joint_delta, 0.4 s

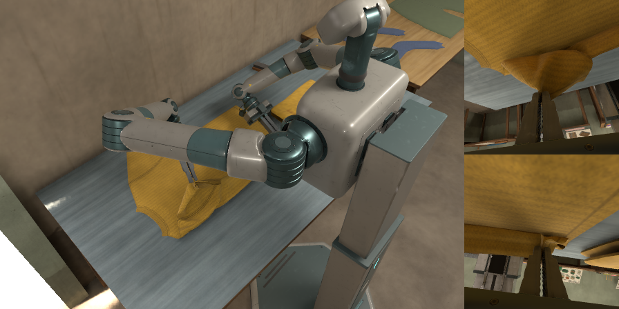R joints 65 30 -103 72 -60 103 -137, 405 -224 42, -88 4 -47, -4 -100 0, 5. L joints 90 28 -120 92 119 -96 38, 443 235 152, -69 25 -68, -33 -94 0, 4. Torso joints 806. Base. Camera -263 748 1185, 48 -49 -73, -74 -68 -3

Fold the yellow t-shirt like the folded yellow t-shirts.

R498499500497499500498495 L434395476291484414353502 T502 B500500500
